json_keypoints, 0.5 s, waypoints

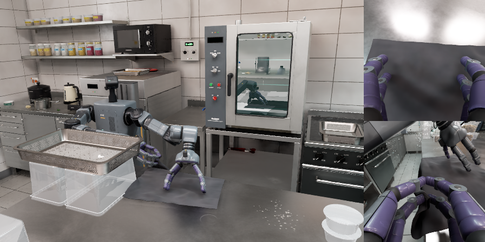R 475 594 62, 3 95 -30, 100 -3 0, 0, tips 22 -3 176, 22 9 177, -22 13 176, -22 -5 176. L 675 846 37, 60 13 -79, 21 -98 0, 151, tips 22 86 176, 22 -87 176, -22 -87 176, -22 87 176. Camera 1787 1348 705, -88 -40 -27, -41 91 -3
{"right": {"points": [471.1, 479.1, 97.3, 464.7, 594.0, 61.8, 484.7, 593.3, 61.8], "thumb": [22.1, -3.3, 176.1], "index": [22.1, 8.8, 177.1], "middle": [-22.1, 12.5, 176.5], "ring": [-22.1, -5.4, 176.3]}, "left": {"points": [603.9, 831.2, 131.8, 693.2, 762.7, 36.6, 657.6, 930.3, 36.8], "thumb": [22.1, 86.4, 175.9], "index": [22.1, -87.3, 175.9], "middle": [-22.1, -87.2, 175.7], "ring": [-22.1, 86.9, 175.6]}}

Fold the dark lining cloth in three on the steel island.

{"right": {"points": [470.6, 479.0, 97.1, 464.2, 593.9, 61.6, 484.2, 593.2, 61.6], "thumb": [22.1, 26.2, 157.2], "index": [22.1, -33.9, 148.5], "middle": [-22.1, -30.6, 149.1], "ring": [-22.1, 35.2, 147.9]}, "left": {"points": [603.6, 831.5, 121.2, 692.8, 762.9, 26.0, 657.3, 930.5, 26.1], "thumb": [22.1, 87.2, 175.9], "index": [22.1, -87.8, 176.1], "middle": [-22.1, -87.7, 175.9], "ring": [-22.1, 87.6, 175.7]}}
